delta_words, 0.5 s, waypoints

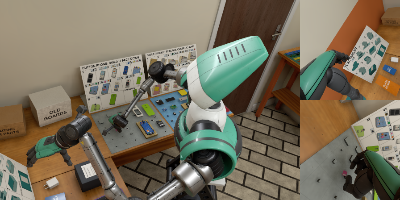R -63 1259 1202, 27 93 25, -61 -3 79, 9, tips 18 30 106, 18 64 108, 6 43 74, -10 40 66, -21 39 60. L -243 806 601, 0 100 0, 100 0 -9, 96, tips 15 12 123, 21 -106 124, 4 -106 125, -13 -107 122, -28 -104 102. Base. Camera 2098, 7 64 76, 99 -11 0

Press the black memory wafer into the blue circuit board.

R down 14 near 1 tipright 1 open 1t500500500i500500500m500500499l500500500 L right 0 B500500500
